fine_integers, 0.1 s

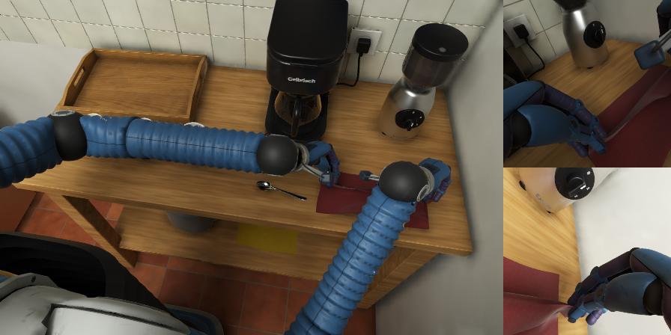R 507 -724 904, 2 -37 -93, 82 -53 23, 0, tips 13 35 144, 23 47 143, 6 44 142, -10 42 138. L 508 -491 904, -10 -43 -90, -95 32 -5, 0, tips 14 -35 144, 23 -46 143, 6 -48 144, -10 -42 138. Camera 29 -385 1667, 53 11 -84, 17 -99 -2
50697,-72385,90400,24701,12865,-2248,0,1347,3503,14394,2302,4676,14347,605,4368,14180,-1026,4201,13758,50764,-49065,90351,15998,-22616,4261,0,1404,-3525,14370,2316,-4621,14340,637,-4789,14351,-1026,-4209,13764

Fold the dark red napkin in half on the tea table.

50978,-72428,90186,24711,12903,-2372,60,1554,4783,14282,2057,3725,13913,586,4057,14013,-1027,4196,13760,50934,-49016,90154,16127,-22515,4102,0,1591,-4878,14246,2044,-3606,13873,554,-4145,13952,-1027,-4200,13762
